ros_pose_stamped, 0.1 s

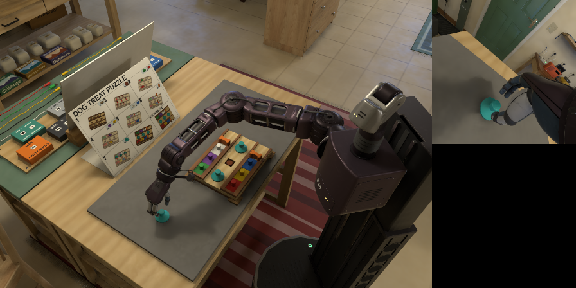R 607 -130 71, 0 0 -100, 77 64 0, 38, tips 13 14 105, 19 64 105, 5 65 105, -8 34 55, -18 33 50. Base. Camera 560 576 1120, -14 -67 -73, -98 20 0
pose: {position: {x: 0.6067, y: -0.1299, z: 0.0705}, orientation: {x: -0.423, y: -0.906, z: -0.001, w: 0.001}}
gripper: {position: 0.0379}
thumb: {thumb_x: 0.0128, thumb_y: 0.0141, thumb_z: 0.1046}
index: {index_x: 0.0194, index_y: 0.0644, index_z: 0.1054}
middle: {middle_x: 0.0050, middle_y: 0.0647, middle_z: 0.1052}
ring: {ring_x: -0.0083, ring_y: 0.0337, ring_z: 0.0551}
little: {little_x: -0.0180, little_y: 0.0329, little_z: 0.0502}
base: {forward: 0.0000, left: 0.0000, turn_left: 0.000}

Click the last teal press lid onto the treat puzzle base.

pose: {position: {x: 0.6069, y: -0.1298, z: 0.0683}, orientation: {x: -0.423, y: -0.906, z: -0.001, w: 0.001}}
thumb: {thumb_x: 0.0121, thumb_y: 0.0137, thumb_z: 0.1041}
index: {index_x: 0.0194, index_y: 0.0648, index_z: 0.1054}
middle: {middle_x: 0.0050, middle_y: 0.0650, middle_z: 0.1053}
ring: {ring_x: -0.0084, ring_y: 0.0337, ring_z: 0.0549}
little: {little_x: -0.0176, little_y: 0.0329, little_z: 0.0497}
